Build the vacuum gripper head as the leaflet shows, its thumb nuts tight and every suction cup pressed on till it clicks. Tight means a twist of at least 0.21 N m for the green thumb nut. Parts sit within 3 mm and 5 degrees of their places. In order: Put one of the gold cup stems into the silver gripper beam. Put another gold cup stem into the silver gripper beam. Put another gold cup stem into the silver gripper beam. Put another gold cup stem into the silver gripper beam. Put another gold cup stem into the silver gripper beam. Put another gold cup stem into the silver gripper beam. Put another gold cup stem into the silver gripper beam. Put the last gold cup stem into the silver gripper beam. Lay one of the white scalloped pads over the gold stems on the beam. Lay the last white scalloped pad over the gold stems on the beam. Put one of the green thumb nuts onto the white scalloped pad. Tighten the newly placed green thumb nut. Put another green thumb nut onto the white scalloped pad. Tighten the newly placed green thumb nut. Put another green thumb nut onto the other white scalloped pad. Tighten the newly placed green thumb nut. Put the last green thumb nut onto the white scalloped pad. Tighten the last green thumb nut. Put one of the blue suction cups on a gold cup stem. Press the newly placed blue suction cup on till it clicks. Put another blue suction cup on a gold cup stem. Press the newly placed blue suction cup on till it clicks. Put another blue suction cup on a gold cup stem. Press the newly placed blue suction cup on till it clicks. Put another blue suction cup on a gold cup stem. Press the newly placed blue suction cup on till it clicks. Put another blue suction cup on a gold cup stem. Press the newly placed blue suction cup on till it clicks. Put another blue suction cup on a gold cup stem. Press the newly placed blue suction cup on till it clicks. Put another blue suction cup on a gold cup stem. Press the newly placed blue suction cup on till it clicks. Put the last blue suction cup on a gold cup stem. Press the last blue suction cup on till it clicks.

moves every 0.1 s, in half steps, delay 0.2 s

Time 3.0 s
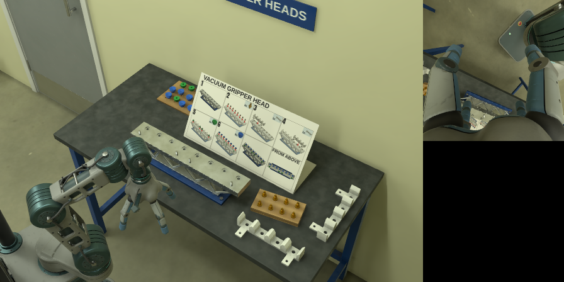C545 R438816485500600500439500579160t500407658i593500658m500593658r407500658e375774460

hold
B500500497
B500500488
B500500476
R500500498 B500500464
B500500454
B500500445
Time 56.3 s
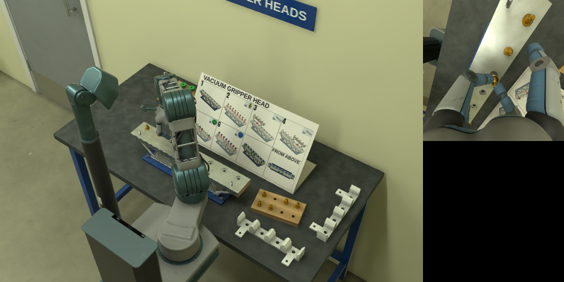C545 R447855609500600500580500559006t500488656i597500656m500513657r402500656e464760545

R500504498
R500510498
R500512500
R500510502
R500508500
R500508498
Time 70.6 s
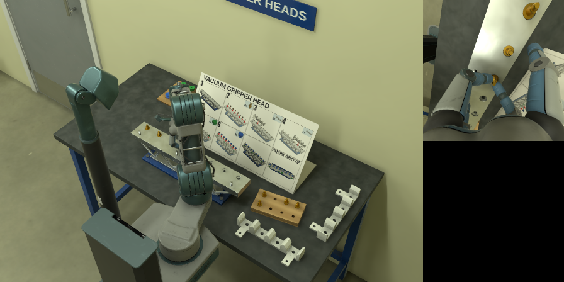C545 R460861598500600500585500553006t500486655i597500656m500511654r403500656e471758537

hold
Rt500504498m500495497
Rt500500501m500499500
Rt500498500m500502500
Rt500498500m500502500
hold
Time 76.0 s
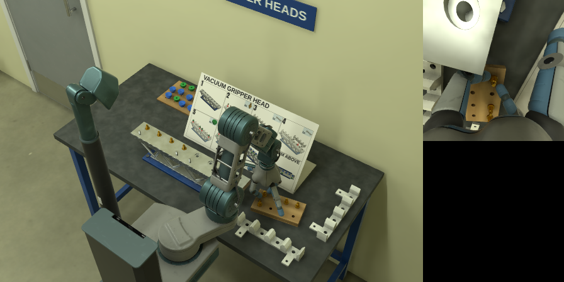C545 R538883553500600500591500541022t500479657i624500638m500520657r376500638e510760520

Rt500505500m500496501
Rt500505500m500496500
Rt500505500m500495500
Rt500501499m500498499
Rt500505497i497500502m500491496r501500501
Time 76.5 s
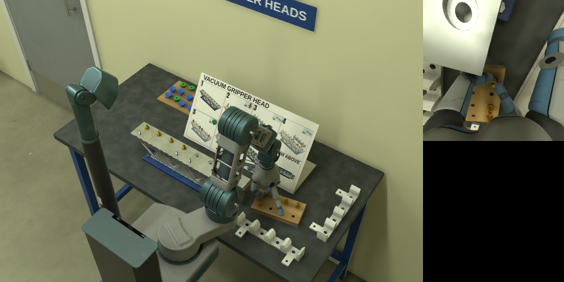C545 R538883554500600500591500541010t500486658i624500638m500515658r376500638e510760520

Rt500509494i493500506m500485491r505500504
Rt500512493m500482489r507500506
Ri493500505r507500506
Ri493500505r507500505
R500494500i493500505r507500505
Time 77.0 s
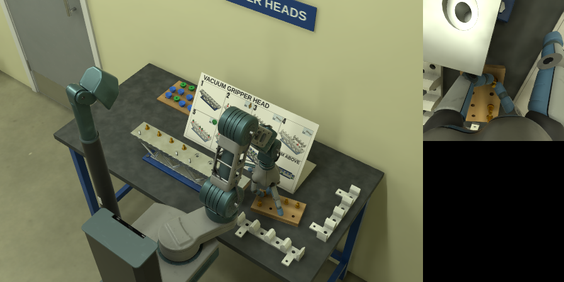C545 R538883554500600500591500541006t500488657i618500643m500513657r381500642e510760520

R500486500i493500505m500482490r507500505
R500480500i493500505r507500505
R500480500i493500504r507500505
R500476500i493500504r507500504
R500468500i492500504r506500503
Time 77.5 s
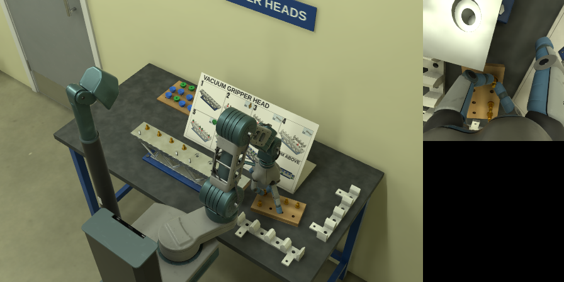C545 R538880553500600500591500541006t500488656i608500650m500513657r391500650e509760518

R500452500
R500432500i495500503r505500502
R500414502i496500502r505500503
R500402502500500500500
R488404508e466498457
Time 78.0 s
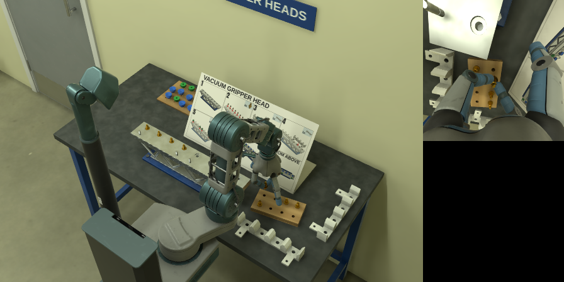C545 R538867554500600500591500541006t500488656i599500655m500513657r399500654e503758511

R466414520e468500467
R439440531
R418470543498502502500t500510495r499500499
R407492551498504502500
R405500551500504500500
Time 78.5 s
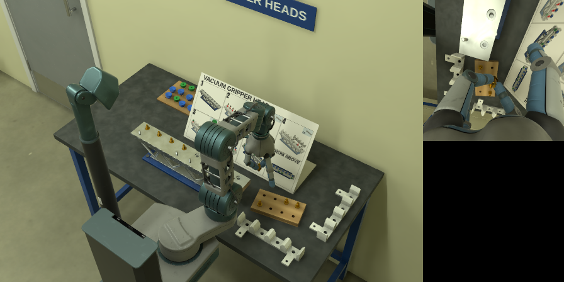C545 R529846558500600500591499541006t500488656i597500656m500513657r402500656e493757501

R405500549r501500500
R405498549502502502500
R405500549500504502500
R407500549
R407500549500502500500
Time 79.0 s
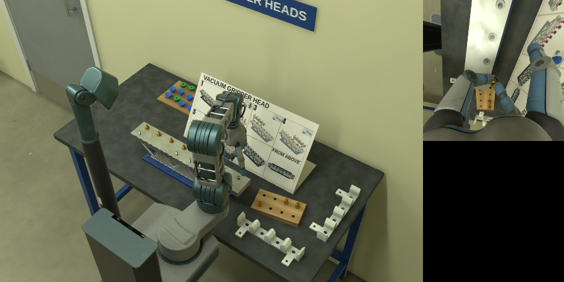C545 R505846571500600500592500538006t500488657i597500656m500513657r402500656e486757505

R405502549
R409504548502502502500
R418504543
R439510533502502500500
R463526521
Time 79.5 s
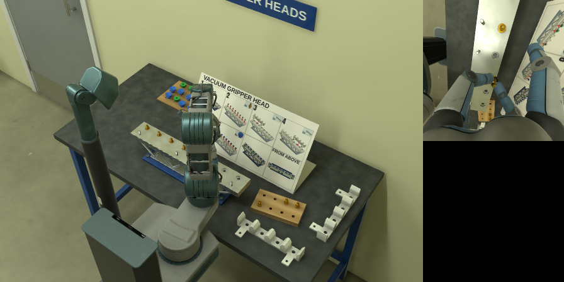C545 R480846584500600500593500536006t500488657i597500656m500513657r403500656e480757515

R484536511
R495540503500500502500
R500530498
R500514498
hold
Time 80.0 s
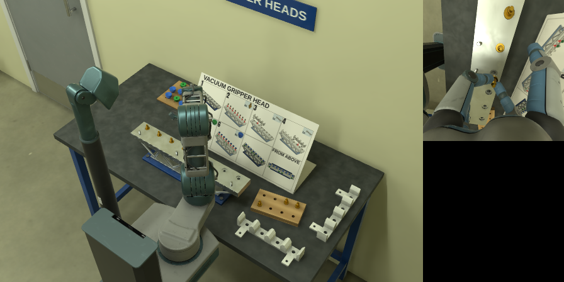C545 R473854588500600499594500535006t500488657i597500656m500513657r403500656e477757523

hold
R500504502
R498510502
R498512502
R498510500
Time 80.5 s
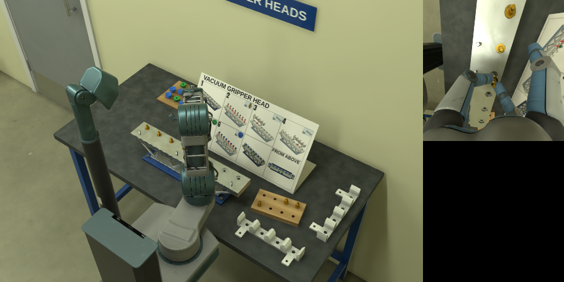C545 R473856588500600500594500535006t500488657i597500656m500513657r403500656e477757524

R500508500
R500508500
R500510500
R500512500
R500512500
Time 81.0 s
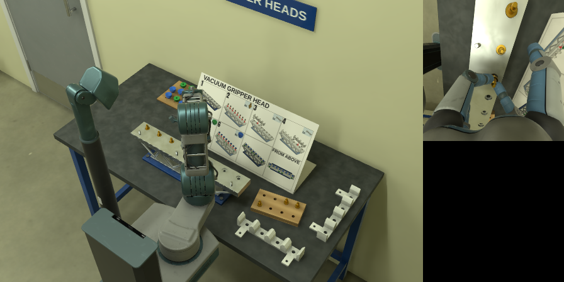C545 R473858588500600500594500535006t500488657i597500656m500513657r403500656e476757526

R500512500
hold
hold
R500500500
hold
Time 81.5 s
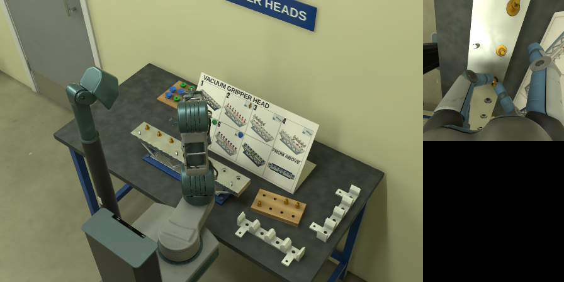C545 R473861588500600500594500535006t500488657i597500656m500513657r403500656e476757528

hold
Rt500505497m500491495
Rt500501500m500501500
Rt500498500m500502500
Rt500496500m500504500
Rt500493500i508500496m500506500r492500496
Rt500493500i514500492r483500490
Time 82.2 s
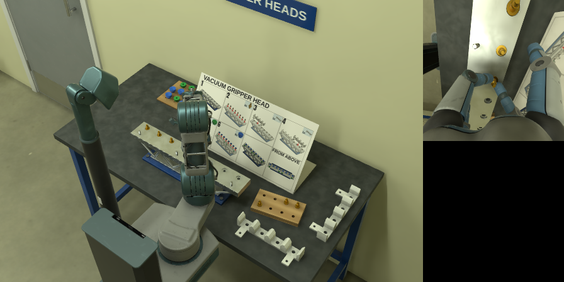C545 R473861589500600500594500535009t500487657i597500656m500515658r403500656e476757528

Rt500496500i519500488r482500489
Ri517500489r483500488
Rt500500501i513500491r488500491
Ri509500493
Rr495500496
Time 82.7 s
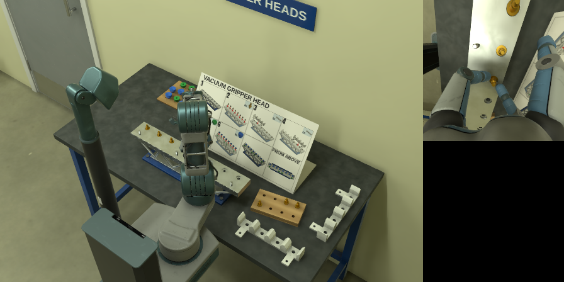C545 R473861589500600500594500535022t500479657i614500646m500521658r385500645e476757528

hold
hold
R500482498i501500499r499500499
R500462498
R503444496
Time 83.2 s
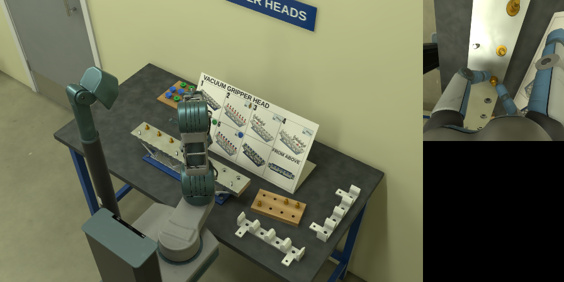C545 R473861588500600500594500535023t500479658i623500639m500521658r377500639e476757528

R510440492
R536456474500504500500e521500453
R562478453500510500500t500499500m500501500
R581494438500512500500
R582500436498510500500
